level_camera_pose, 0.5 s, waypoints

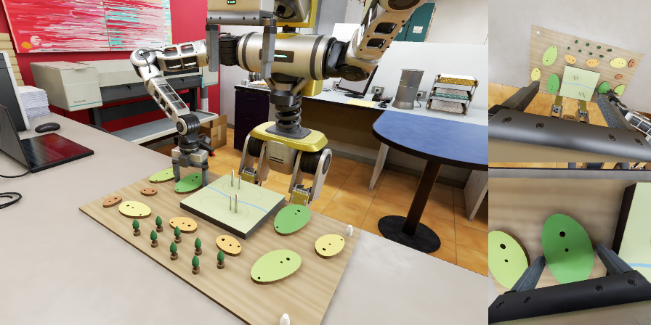R -167 475 830, 0 100 0, 94 0 -35, 98. L -9 58 540, 0 100 0, -83 0 57, 110. Base. Camera 496, 2 43 90, 100 -4 0
R458619458500600500594500465098 L498515385500600500417500557110 B500500500

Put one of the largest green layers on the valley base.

R458619458500600500594500465074
